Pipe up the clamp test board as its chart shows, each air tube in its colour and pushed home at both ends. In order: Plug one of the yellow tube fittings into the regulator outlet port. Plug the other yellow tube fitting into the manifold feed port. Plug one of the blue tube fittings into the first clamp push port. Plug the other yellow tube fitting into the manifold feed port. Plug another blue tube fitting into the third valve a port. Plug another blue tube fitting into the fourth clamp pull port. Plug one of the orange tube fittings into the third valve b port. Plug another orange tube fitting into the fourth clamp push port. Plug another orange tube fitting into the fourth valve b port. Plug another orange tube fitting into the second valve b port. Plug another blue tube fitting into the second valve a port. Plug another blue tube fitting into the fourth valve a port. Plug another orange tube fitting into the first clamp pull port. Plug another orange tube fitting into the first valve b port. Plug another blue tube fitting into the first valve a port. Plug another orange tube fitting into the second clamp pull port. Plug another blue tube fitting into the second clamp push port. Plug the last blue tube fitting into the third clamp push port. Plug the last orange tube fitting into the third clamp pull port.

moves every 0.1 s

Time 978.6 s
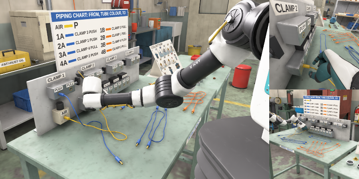C522 R453618483460586531562501578013t515527624i515567626m507544574r490540565l479539558e532572419

R502495499
R504490497
R507485496
R509479493
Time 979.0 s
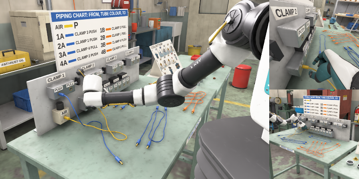C522 R454615482460586532562501578013t515527624i515566625m507544574r490540566l479539560e535572421

R513477491
R516476491
R514482492
R508490495
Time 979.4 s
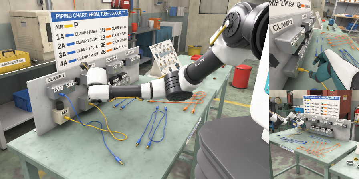C522 R460606479459586532562501578013t515527624i515566625m507544574r490540566l479539560e542569428

hold
hold
hold
hold
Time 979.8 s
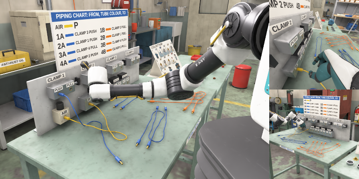C522 R460606479460586532562501578013t515527624i515566625m507544574r490540566l479539560e543569428

B497496499
B493490497
B488484494
B484479492
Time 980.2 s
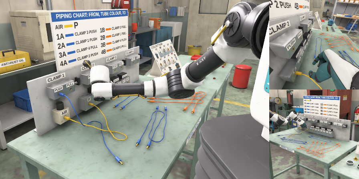C522 R463606484460586532563500577013t515527624i515566625m507544574r490540566l479539560e546569433

B480475491
B478472490
B478471490
R500497498 B478471490
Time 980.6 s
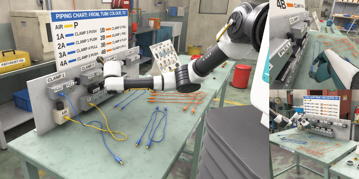C522 R475606501461586533565501576013t515527624i515566625m507544574r490540566l479539560e556569448

B481475491
B484479492
B488484494
B493490497
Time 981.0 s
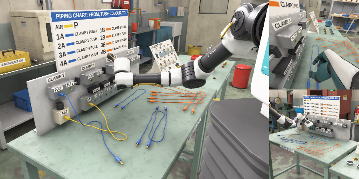C522 R485606515461586534567501574013t515527624i515566625m507544574r490540566l479539560e564569459

hold
hold
hold
hold
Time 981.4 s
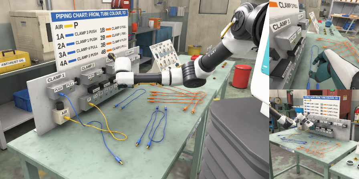C522 R485606515462586534567501574013t515527624i515566625m507544574r490540566l479539560e565569460

hold
hold
hold
hold
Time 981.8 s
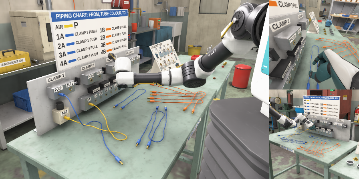C522 R485606516462586534567501574013t515527624i515566625m507544574r490540566l479539560e564569460

hold
R500498498
R500498497 B499499500
R499499496 B499498499
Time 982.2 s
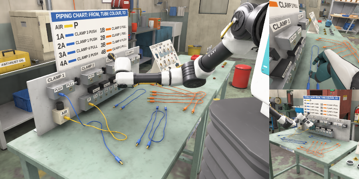C522 R485606515462586534567501574013t515527624i515566625m507544574r490540566l479539560e564569460

R498499495 B498497499
R497499494 B498496498
R496497493500499500500 B497495498
R495497491 B496495498
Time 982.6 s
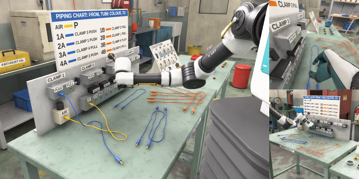C522 R485606516462586534567501574013t515527624i515566625m507544574r490540566l479539560e564570460

R494498489 B496494498
R494499488 B496493497
R492498488500499500500 B495492496
R492499486 B494491496
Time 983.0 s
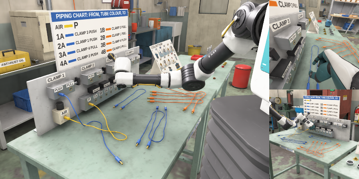C522 R485606516462586534567501574013t515527624i515566625m507544574r490540566l479539560e564573460

R492498485 B494490496
R491498484500499500500 B494489496
R490498484 B493489496
R489498482501499500500 B492489496
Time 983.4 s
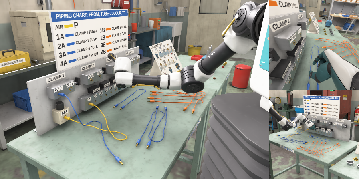C522 R485606516462586534567501574013t515527624i515566625m507544574r490540566l479539560e563575460

R489498481501499501500 B492489495
R489498480500499501500 B493488495
R488499480500499500500 B492487495
R487499480500498500500 B491487495
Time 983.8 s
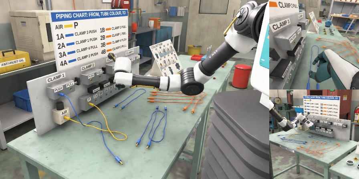C522 R485606516462586534568501574013t515527624i515566625m507544574r490540566l479539560e563577460

R487498479 B491486494
R488497479 B492486494
R487498478500499500500 B491486494
R487499478500498500500 B491486494
